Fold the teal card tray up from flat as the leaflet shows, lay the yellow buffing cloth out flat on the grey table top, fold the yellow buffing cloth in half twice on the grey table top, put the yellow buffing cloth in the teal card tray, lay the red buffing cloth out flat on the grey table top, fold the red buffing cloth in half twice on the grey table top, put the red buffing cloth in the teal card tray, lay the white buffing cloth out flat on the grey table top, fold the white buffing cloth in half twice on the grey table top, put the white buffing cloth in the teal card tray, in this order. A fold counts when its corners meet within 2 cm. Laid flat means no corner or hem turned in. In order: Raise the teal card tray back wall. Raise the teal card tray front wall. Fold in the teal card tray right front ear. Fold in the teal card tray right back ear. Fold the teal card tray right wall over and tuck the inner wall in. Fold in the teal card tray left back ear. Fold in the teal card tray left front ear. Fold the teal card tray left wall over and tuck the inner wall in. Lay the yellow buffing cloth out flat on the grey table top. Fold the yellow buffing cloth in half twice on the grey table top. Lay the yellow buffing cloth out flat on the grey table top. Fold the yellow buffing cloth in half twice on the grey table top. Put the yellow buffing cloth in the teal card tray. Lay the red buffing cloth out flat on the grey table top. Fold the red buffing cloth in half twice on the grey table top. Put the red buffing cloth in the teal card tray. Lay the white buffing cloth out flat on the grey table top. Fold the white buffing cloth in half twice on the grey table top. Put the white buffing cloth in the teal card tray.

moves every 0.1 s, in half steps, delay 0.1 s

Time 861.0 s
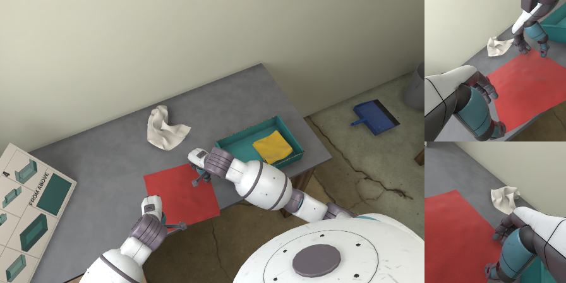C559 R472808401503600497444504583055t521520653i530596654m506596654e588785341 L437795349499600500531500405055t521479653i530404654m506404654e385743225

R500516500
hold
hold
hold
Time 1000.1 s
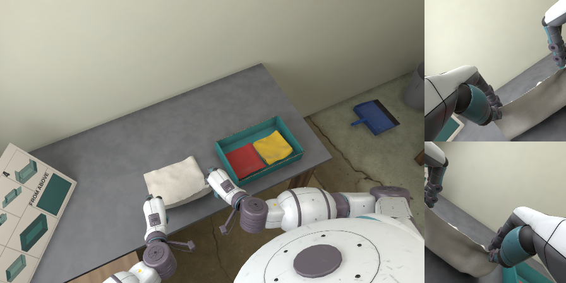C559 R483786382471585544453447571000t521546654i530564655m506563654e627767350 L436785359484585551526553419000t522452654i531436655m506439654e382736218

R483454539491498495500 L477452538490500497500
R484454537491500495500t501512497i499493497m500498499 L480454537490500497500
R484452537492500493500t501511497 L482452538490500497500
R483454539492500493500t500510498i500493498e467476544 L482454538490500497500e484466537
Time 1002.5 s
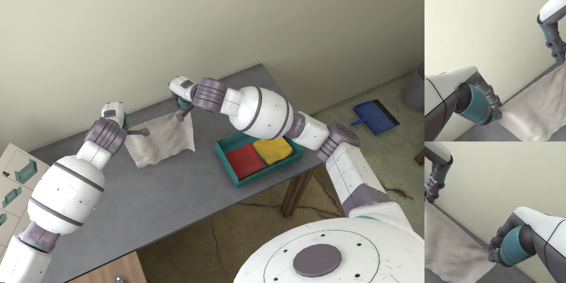C559 R460734429489598516445481581000t521547655i531564655m506563654e584738389 L412734406494598518529519406000t522451654i531435656m506438654e376703266

hold
hold
hold
hold
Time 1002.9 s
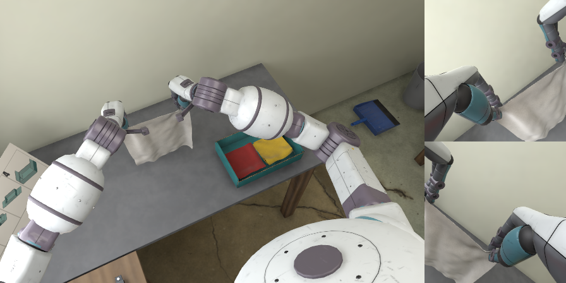C559 R460734429489598516445480581000t521547655i531564655m506563654e583737389 L412734406494598518529519406000t522451654i531435656m506438654e376701267

hold
L500500500
hold
hold
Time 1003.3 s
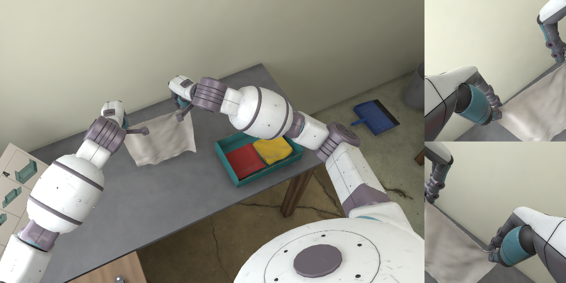C559 R460734429489598516445480581000t521547655i531564655m506563654e583737389 L412734406494598518529519406000t522451654i531435656m506438654e376701267

hold
hold
hold
hold
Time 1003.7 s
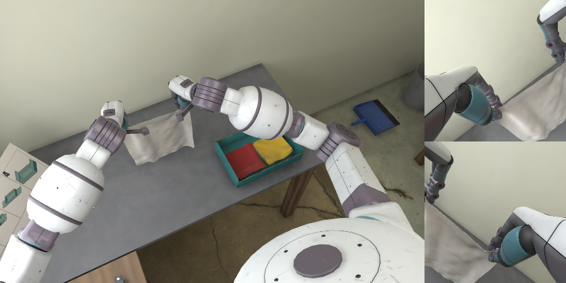C559 R460734429489598516445480581000t521547655i531564655m506563654e583737389 L412734406494598518529519406000t522451654i531435656m506438654e376702267

hold
hold
hold
hold
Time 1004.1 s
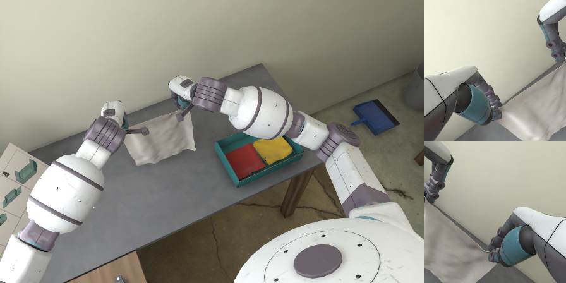C559 R460734429489598516445480581000t521547655i531564655m506563654e583737389 L412734406494598518529519406000t522451654i531435656m506438654e376702267

hold
hold
hold
hold
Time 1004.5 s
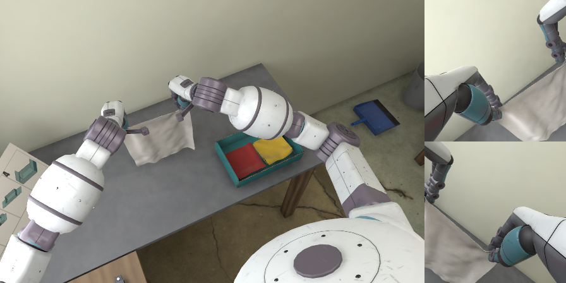C559 R460734429489598516445480581000t521547655i531564655m506563654e583737389 L412734406494598518529519406000t522451654i531435656m506438654e376702267

hold
hold
hold
hold
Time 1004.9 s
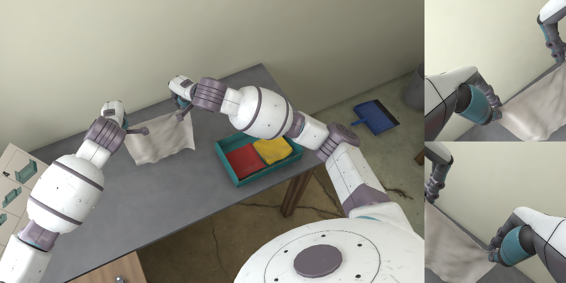C559 R460734429489598516445480581000t521547655i531564655m506563654e583737389 L412734406494598518529519406000t522451654i531435656m506438654e376702267

hold
hold
R498498508 L495498509
R494496519 L492494519
R488492530498500499500 L486492531
